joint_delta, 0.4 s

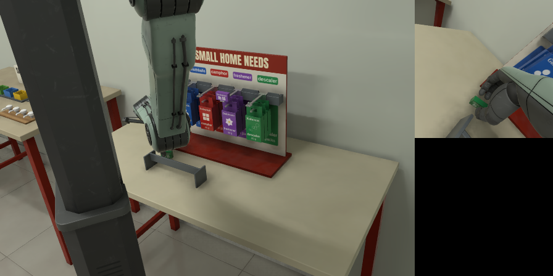R joints -90 22 63 -27 -57 48, 147 629 797, 0 0 -100, 64 77 0, 32, tips 19 31 148, 31 82 150, 8 82 150, -13 48 79. Torso joints 745. Base. Camera -78 -659 1522, 26 84 -47, 94 -34 -9

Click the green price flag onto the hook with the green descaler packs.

R501504479495515509501t500499500i500501500m500500500r500500500 B500500500
